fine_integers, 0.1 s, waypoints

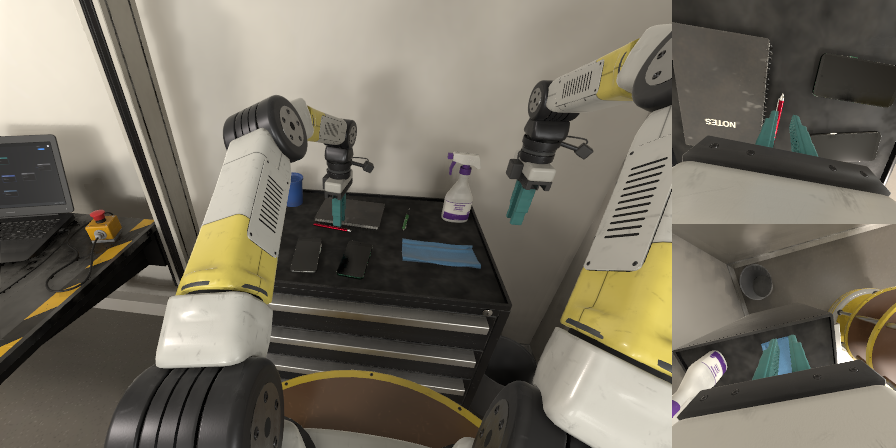R 660 -310 165, 0 0 -100, -100 0 0, 18. L 772 124 47, 0 0 -100, -98 19 0, 22. Camera -46 12 572, 83 12 -55, 15 -99 0
65988,-31044,16476,22154,-22259,24,1840,77157,12370,4696,19999,-24177,-7,2238

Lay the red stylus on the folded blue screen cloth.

65956,-31105,16472,22157,-22291,81,1840,77390,12838,4704,20005,-24191,-29,2238
